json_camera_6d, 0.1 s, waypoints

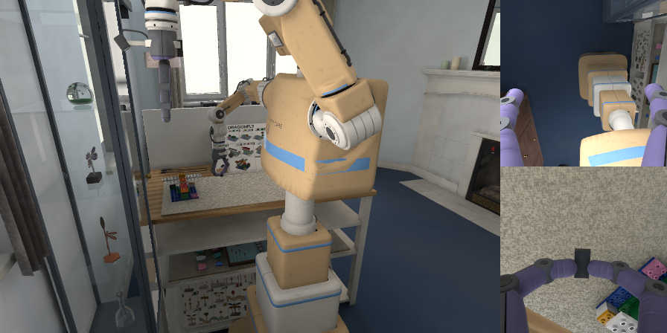R -150 46 1427, 0 94 35, -59 28 -75, 10, tips 0 -15 130, 0 12 131. L -172 -121 591, -4 94 34, -24 -34 91, 126, tips 0 75 146, 0 -74 147. Base. Camera 641, -1 -94 -35
{"right": {"position": [-0.150, 0.046, 1.427], "rotation": [0.805, 0.203, -0.558, -0.593, 0.281, -0.754], "gripper": 0.010, "thumb": [0.000, -0.015, 0.130], "index": [0.000, 0.012, 0.131]}, "left": {"position": [-0.172, -0.121, 0.591], "rotation": [-0.971, 0.048, -0.233, -0.236, -0.341, 0.910], "gripper": 0.126, "thumb": [0.000, 0.075, 0.146], "index": [0.000, -0.074, 0.147]}, "base": [0.000, 0.000, 0.000]}

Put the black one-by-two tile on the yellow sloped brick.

{"right": {"position": [-0.237, 0.028, 1.412], "rotation": [0.985, 0.055, -0.165, -0.173, 0.346, -0.922], "gripper": 0.006, "thumb": [0.000, -0.014, 0.129], "index": [0.000, 0.010, 0.129]}, "left": {"position": [-0.172, -0.120, 0.591], "rotation": [-0.971, 0.048, -0.234, -0.236, -0.342, 0.910], "gripper": 0.126, "thumb": [0.000, 0.075, 0.146], "index": [0.000, -0.074, 0.147]}, "base": [0.000, 0.000, 0.000]}
